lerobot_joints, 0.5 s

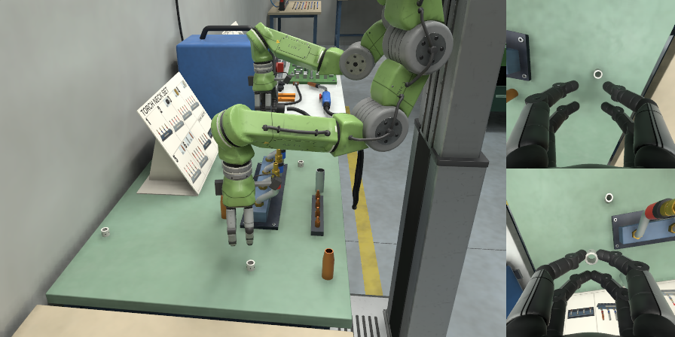R joints 15 -31 57 80 124 142 28, 378 -280 153, -7 0 -100, 14 99 -1, 12, tips 18 -12 147, 18 16 146, -18 5 146, -18 -6 146. L joints 20 -19 29 92 135 127 34, 377 305 89, -1 -1 -100, -17 99 0, 35, tips 18 25 146, 18 -26 147, -18 -25 147, -18 25 147. Torso joints 848. Base. Camera 230 1089 652, 13 -88 -45, -99 -13 -3
{"right_j1.pos": 14.8, "right_j2.pos": -30.6, "right_j3.pos": 57.1, "right_j4.pos": 79.5, "right_j5.pos": 123.7, "right_j6.pos": 141.7, "right_j7.pos": 27.9, "right_grip.pos": 10, "right_thumb_x.pos": 18.4, "right_thumb_y.pos": -12.3, "right_thumb_z.pos": 146.6, "right_index_x.pos": 18.4, "right_index_y.pos": 15.8, "right_index_z.pos": 145.5, "right_middle_x.pos": -18.4, "right_middle_y.pos": 5.3, "right_middle_z.pos": 145.7, "right_ring_x.pos": -18.4, "right_ring_y.pos": -5.5, "right_ring_z.pos": 145.6, "left_j1.pos": 20.2, "left_j2.pos": -18.8, "left_j3.pos": 28.5, "left_j4.pos": 91.8, "left_j5.pos": 134.8, "left_j6.pos": 127.5, "left_j7.pos": 34.2, "left_grip.pos": 28, "left_thumb_x.pos": 18.4, "left_thumb_y.pos": 25.1, "left_thumb_z.pos": 146.2, "left_index_x.pos": 18.4, "left_index_y.pos": -25.7, "left_index_z.pos": 146.9, "left_middle_x.pos": -18.4, "left_middle_y.pos": -25.3, "left_middle_z.pos": 146.6, "left_ring_x.pos": -18.4, "left_ring_y.pos": 25.2, "left_ring_z.pos": 146.8, "t1.pos": 847.5, "forward.pos": 0.0, "left.pos": 0.0, "turn_left.pos": 0.0}

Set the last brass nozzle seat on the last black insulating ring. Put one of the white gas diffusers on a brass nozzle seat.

{"right_j1.pos": -0.5, "right_j2.pos": -36.6, "right_j3.pos": 72.2, "right_j4.pos": 74.3, "right_j5.pos": 117.9, "right_j6.pos": 150.7, "right_j7.pos": 30.1, "right_grip.pos": 0, "right_thumb_x.pos": 18.4, "right_thumb_y.pos": -1.0, "right_thumb_z.pos": 141.7, "right_index_x.pos": 18.4, "right_index_y.pos": -0.1, "right_index_z.pos": 139.6, "right_middle_x.pos": -18.4, "right_middle_y.pos": -8.8, "right_middle_z.pos": 138.5, "right_ring_x.pos": -18.4, "right_ring_y.pos": 8.6, "right_ring_z.pos": 138.4, "left_j1.pos": 23.0, "left_j2.pos": -15.2, "left_j3.pos": 21.6, "left_j4.pos": 87.3, "left_j5.pos": 142.0, "left_j6.pos": 114.6, "left_j7.pos": 38.9, "left_grip.pos": 28, "left_thumb_x.pos": 18.4, "left_thumb_y.pos": 25.2, "left_thumb_z.pos": 146.1, "left_index_x.pos": 18.4, "left_index_y.pos": -26.2, "left_index_z.pos": 146.8, "left_middle_x.pos": -18.4, "left_middle_y.pos": -25.0, "left_middle_z.pos": 146.9, "left_ring_x.pos": -18.4, "left_ring_y.pos": 25.4, "left_ring_z.pos": 146.9, "t1.pos": 847.5, "forward.pos": 0.1, "left.pos": 0.1, "turn_left.pos": 0.0}
